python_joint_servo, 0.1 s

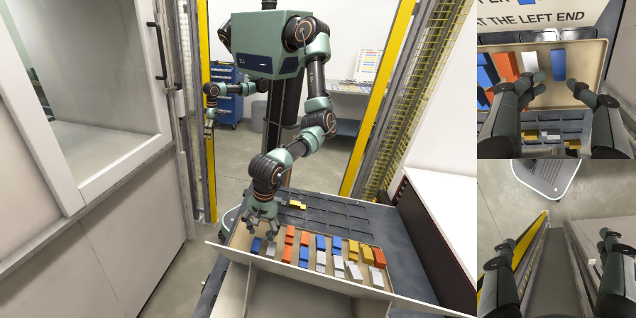R joints -40 -8 137 -6 -96 -38, 207 -222 115, 0 0 -100, 85 52 0, 126, tips 0 -75 146, 12 74 147, -12 74 147. L joints 13 29 74 28 -90 110, 475 446 76, 0 -1 -100, 46 -89 0, 31, tips 0 25 146, 12 -23 146, -12 -24 146. Torso joints 846. Base. Camera 833 766 620, -55 -66 -51, -78 63 2
right.servo_j([-0.698, -0.141, 2.383, -0.110, -1.675, -0.655])
right.gripper.move(0.126)
right.move_thumb(0.000, -0.075, 0.146)
right.move_index(0.012, 0.074, 0.147)
right.move_middle(-0.012, 0.074, 0.147)
left.servo_j([0.231, 0.501, 1.298, 0.493, -1.564, 1.923])
left.gripper.move(0.031)
left.move_thumb(0.000, 0.025, 0.146)
left.move_index(0.012, -0.023, 0.146)
left.move_middle(-0.012, -0.024, 0.146)
torso.move(0.846)
base.move(0.000, 0.000, 0.000)

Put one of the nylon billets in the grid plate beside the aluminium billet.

right.servo_j([-0.700, -0.141, 2.385, -0.110, -1.673, -0.656])
left.servo_j([0.297, 0.474, 1.204, 0.449, -1.536, 2.002])
left.gripper.move(0.032)
left.move_index(0.012, -0.024, 0.146)
